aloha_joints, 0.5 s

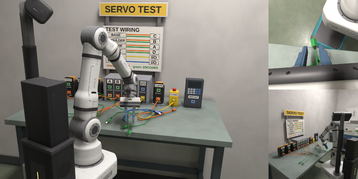R joints 5 5 131 -17 70 156, 320 -83 65, -43 -24 -87, -49 87 0, 28. Torso joints 386. Base. Camera -670 -654 557, 84 47 -27, 49 -87 2
[0.081, 0.096, 2.287, -0.300, 1.219, 2.724, 0.25, 0.386, 0.000, 0.000, 0.000]

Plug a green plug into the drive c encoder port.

[-0.038, 0.293, 2.174, -0.363, 1.376, 2.814, 0.25, 0.386, 0.000, 0.000, 0.000]
